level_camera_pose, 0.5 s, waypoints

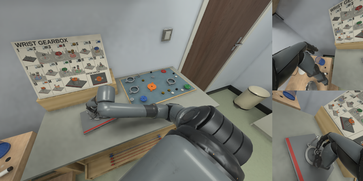R -231 487 304, -2 100 2, -89 -2 45, 10, tips 17 27 108, 25 62 110, 6 45 64, -14 43 57. L -437 169 120, 0 100 0, 88 0 -47, 96, tips 17 13 122, 29 -106 123, 6 -107 125, -18 -107 121. Base. Head -38 45. Camera 532, 0 71 71, 100 0 0
R442622326498600502411498545010t500500500i500500500m500500500r500500500 L391542280500600500588500453096t500500500i500500500m500500500r500500500 B500500500 E500500

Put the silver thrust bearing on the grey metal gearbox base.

R442625326498600502411498545000t504515493i499484491 L391542280500600500588500452096
